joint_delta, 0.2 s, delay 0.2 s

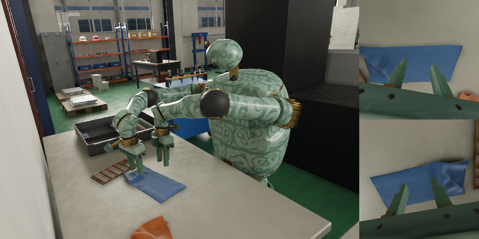R joints 110 11 -98 66 -114 109 6, 588 -57 89, -9 -3 -100, 24 -97 1, 45. L joints 122 0 -108 92 128 -87 115, 472 -54 87, 9 3 -100, -3 100 3, 45. Torso joints 212. Base. Camera 849 753 570, -48 -82 -32, -85 52 -7

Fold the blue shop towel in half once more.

R500500505523499499523500 L510462484447523512584500 B500500500
